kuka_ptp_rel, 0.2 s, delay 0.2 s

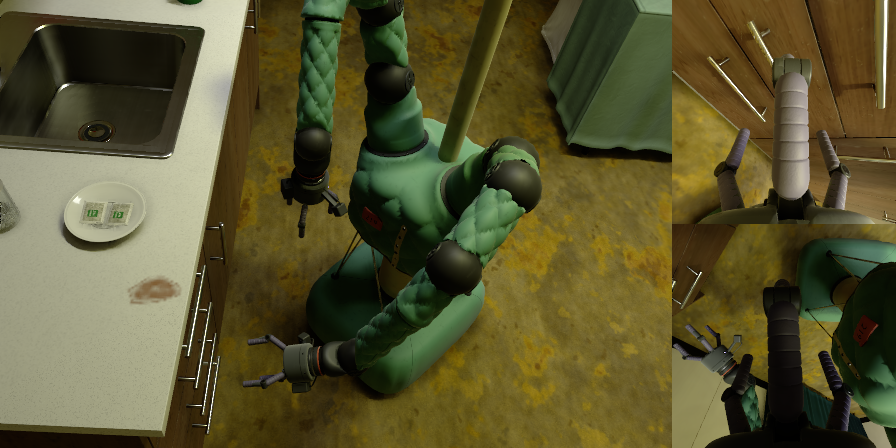R joints -16 2 36 116 -34 37 100, 359 -103 740, 0 0 -100, -82 -57 0, 102. L joints 14 54 43 66 118 48 -90, 647 35 553, 67 -66 -35, 24 -25 94, 102. Torso joints 25. Camera 983 509 1822, -48 -40 -78, -72 69 8

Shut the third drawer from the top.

L: PTP_REL {A1 0.01, A2 -0.07, A3 0.05, A4 0.05, A5 0.01, A6 0.02, A7 -0.03}
